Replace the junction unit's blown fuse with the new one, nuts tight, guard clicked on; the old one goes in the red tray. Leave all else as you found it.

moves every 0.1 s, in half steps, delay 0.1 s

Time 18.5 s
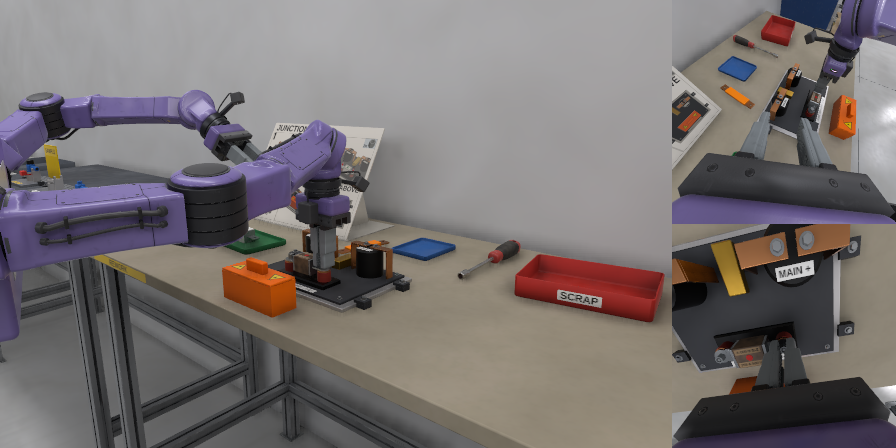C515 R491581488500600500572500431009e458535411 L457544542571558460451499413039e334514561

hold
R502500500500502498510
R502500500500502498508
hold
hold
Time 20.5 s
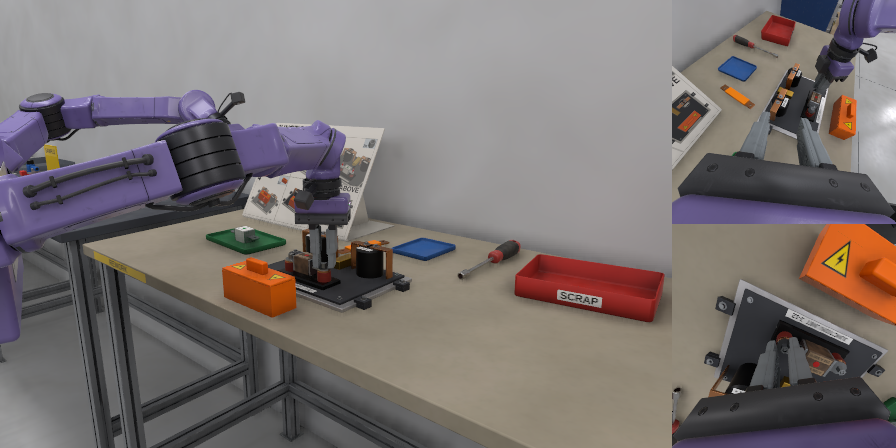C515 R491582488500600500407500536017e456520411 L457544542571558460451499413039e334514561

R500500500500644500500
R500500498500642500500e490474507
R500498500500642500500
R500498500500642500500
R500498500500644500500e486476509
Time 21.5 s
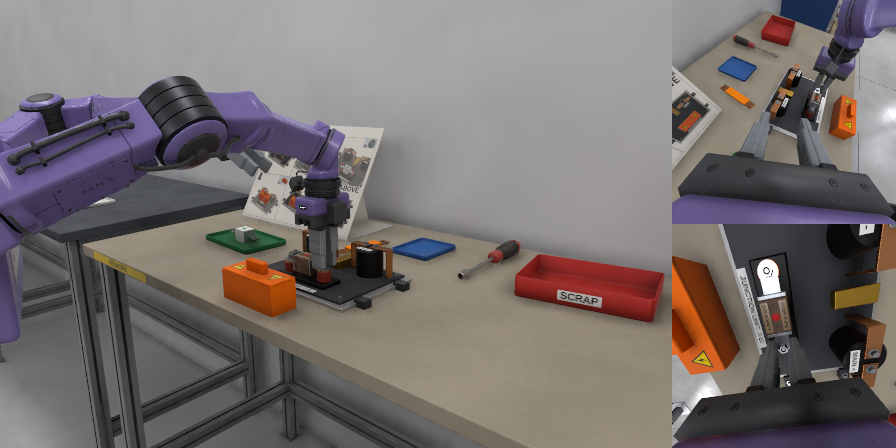C515 R491582488500600500588500547017e450510416 L457544542571558460451499413039e334514561

R500500500500570498500
hold
R500500498500506500500
hold
hold
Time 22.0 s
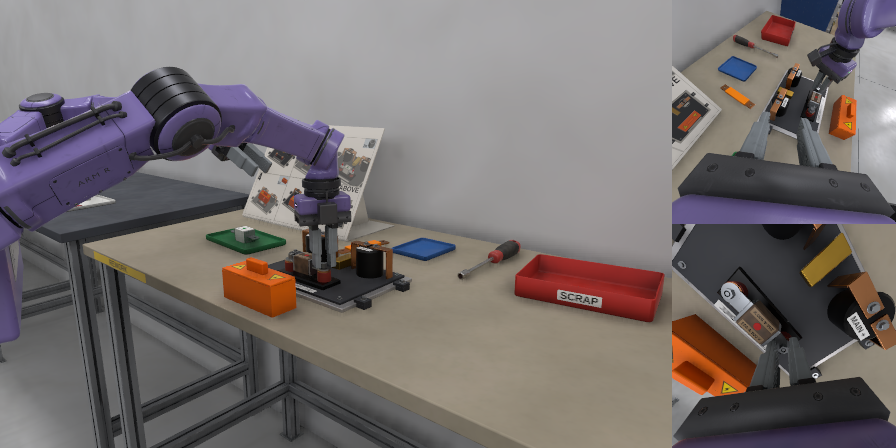C515 R491582487500600500596500527017e448508418 L457544542571558460451499413039e334514561

R500500500
R500500500500500500483
hold
hold
hold
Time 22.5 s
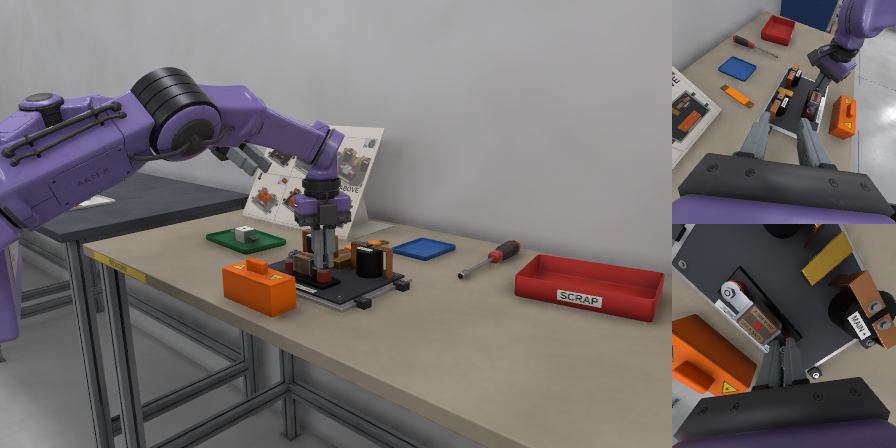C515 R491582487500600500596500527009e448508418 L457544542571558460451499413039e334514561

R502500500500474500500
R502500500500426500500e513514489
R502500500500384500500
R502500500502362500500
R502500500502358500500e519524483
R500500500502356500500
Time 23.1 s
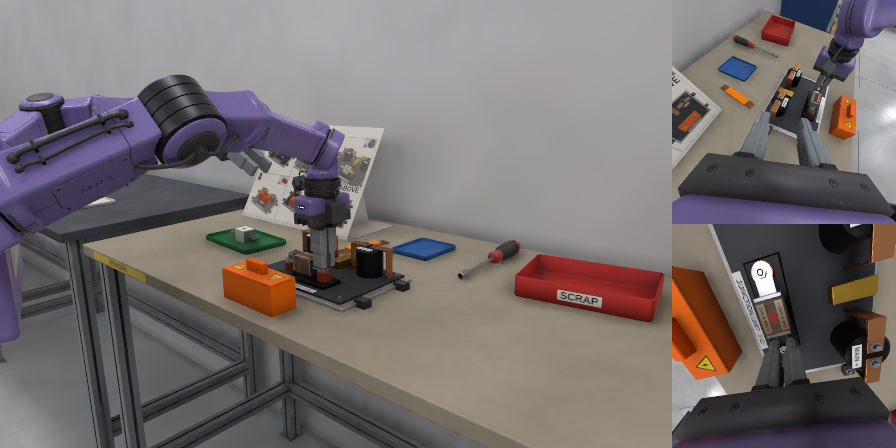C515 R491582488500600500558500581009e451511415 L457544542571558460451499413039e334514561

R500500500500356500500e519530485
R500500500500356500500
R500500500500356500500
R500500500500358500500e514532491
R500500500500358500500
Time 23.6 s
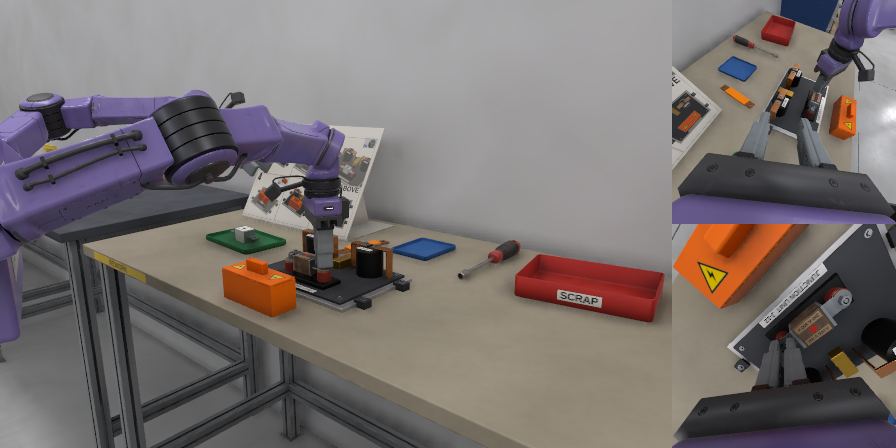C515 R491582488500600500454500589009e455517412 L457544542571558460451499413039e334514561

R500500500500358500500
R500500498500356500500e510526493
R500500498500356500500
R502500498500356500500
R502500498500356500500e508530498
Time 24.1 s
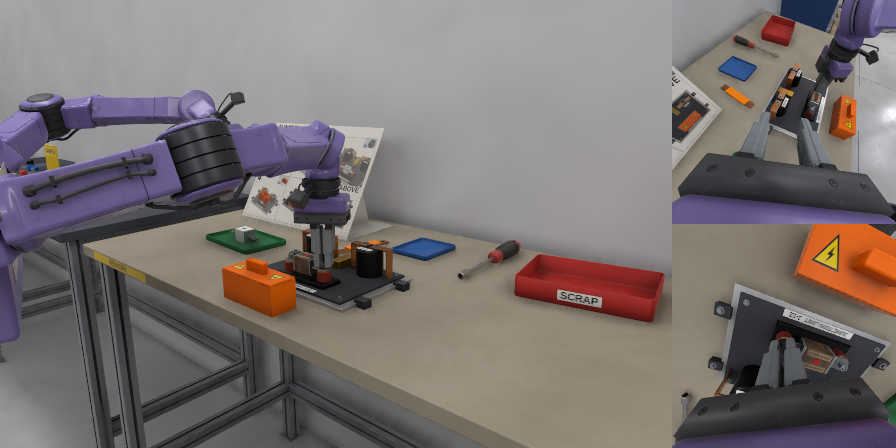C515 R491581488500600500400500501009e457523411 L457544542571558460451499413039e334514561

R502500498500356500500
R502500498500358500500
R502500498500358500500e504526498
R502500498500358500500
R502500498500356500500e504534502
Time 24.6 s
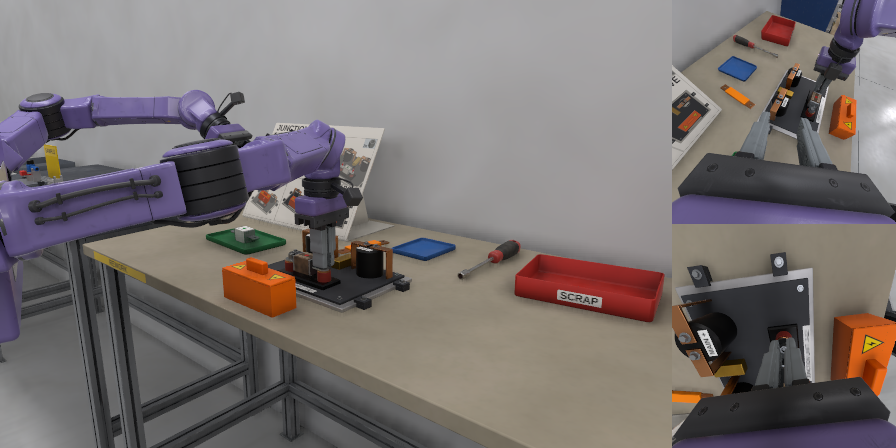C515 R490581488500600500453500412009e458529410 L457545542571558460451499413039e334514561

R502500500500356500500
R502500500500356500500
R502500500500356500500e500522504
R502500500502382500500
R502500500502430500500
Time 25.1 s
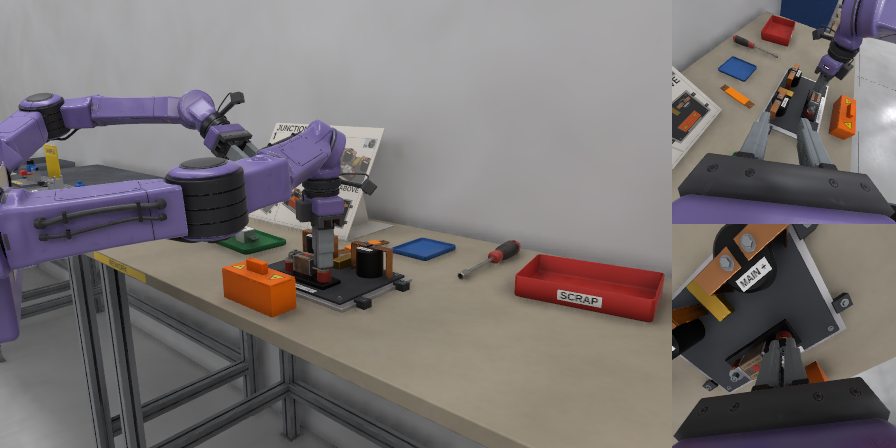C515 R490581488500600499556500417009e458535411 L457544542571558460451499413039e334514561

hold
R502500500500496498500
hold
hold
R502500500500500500510
